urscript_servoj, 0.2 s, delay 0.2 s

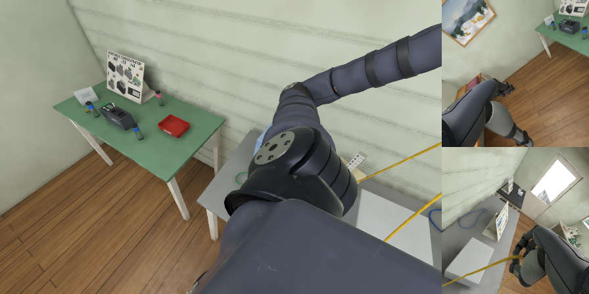R joints 37 67 99 120 -87 -91 -3, -215 -536 586, -12 -4 -99, -99 6 12, 0, tips 17 41 107, 19 50 108, 7 45 63, -11 43 56, -22 42 51. L joints 71 52 -36 134 70 -114 62, 430 217 576, 0 0 -100, -100 0 0, 96, tips 15 12 123, 21 -106 124, 4 -106 125, -13 -107 122, -28 -104 102. Torso joints 939. Base. Head -58 50. Camera 91 -66 846, 34 -54 -77, -85 -53 0
servoj([0.6543, 1.1713, 1.7271, 2.0858, -1.5179, -1.5812, -0.0451]) # right
rq_move(255) # right
set_thumb([0.017, 0.041, 0.107]) # right
set_index([0.019, 0.050, 0.108]) # right
set_middle([0.007, 0.045, 0.063]) # right
set_ring([-0.011, 0.043, 0.056]) # right
set_little([-0.022, 0.042, 0.051]) # right
servoj([1.2421, 0.9096, -0.6344, 2.3384, 1.2140, -1.9822, 1.0837]) # left
rq_move(0) # left
set_thumb([0.015, 0.012, 0.123]) # left
set_index([0.021, -0.106, 0.124]) # left
set_middle([0.004, -0.106, 0.125]) # left
set_ring([-0.013, -0.107, 0.122]) # left
set_little([-0.028, -0.104, 0.102]) # left
set_torso([0.939])
set_base([0.000, 0.000, 0.0000])
set_head([-1.0111, 0.8718])

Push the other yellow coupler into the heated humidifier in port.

servoj([0.6483, 1.1657, 1.6965, 2.0715, -1.5383, -1.6129, -0.0179]) # right
set_thumb([0.019, 0.051, 0.101]) # right
set_index([0.021, 0.042, 0.102]) # right
set_ring([-0.010, 0.043, 0.056]) # right
set_little([-0.021, 0.041, 0.051]) # right
servoj([1.2393, 0.9131, -0.6326, 2.3382, 1.2141, -1.9791, 1.0812]) # left
set_head([-1.0085, 0.8712])
